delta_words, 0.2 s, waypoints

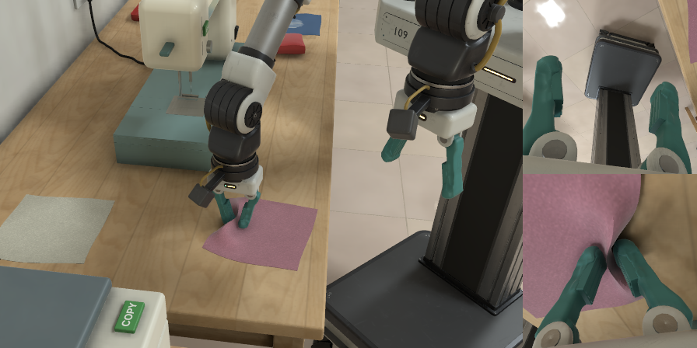R -22 594 715, 3 100 -1, -96 3 27, 8. L 191 383 554, 0 100 0, -62 0 79, 72. Camera 609, 2 58 81, 100 -3 0

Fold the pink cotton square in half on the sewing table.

R right 5 down 1 near 2 tipaway 0 open 1 L right 0 tipaway 0
